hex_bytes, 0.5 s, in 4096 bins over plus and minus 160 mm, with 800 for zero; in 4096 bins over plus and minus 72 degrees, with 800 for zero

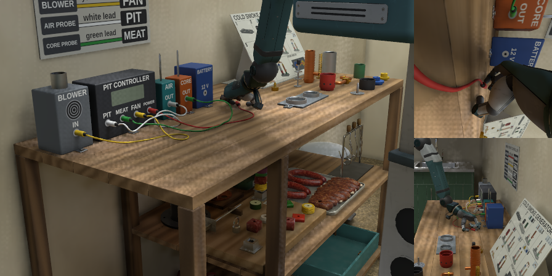R 105 391 1580, 28 67 69, -92 -4 40, 23, tips 15 21 106, 16 74 108, 6 44 74. Base. Camera 1192, -1 30 95, 100 2 0

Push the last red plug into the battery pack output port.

8047FB807800800800C078137F5808800800800800800800800800800
